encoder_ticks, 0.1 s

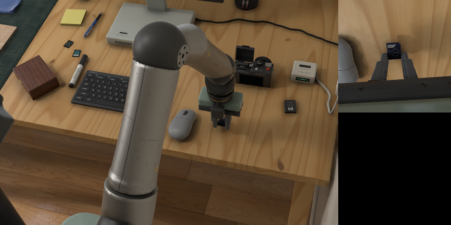R joints 9 32 -2 114 2 34 -13, 497 -89 772, 0 0 -100, 0 -100 0, 24. Torso joints 419. Camera -358 -312 1934, 58 25 -78, 29 -95 -10
2152,2411,2022,3345,2072,2438,1904,24,419

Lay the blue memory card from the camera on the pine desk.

2153,2426,2023,3350,2073,2418,1903,22,419
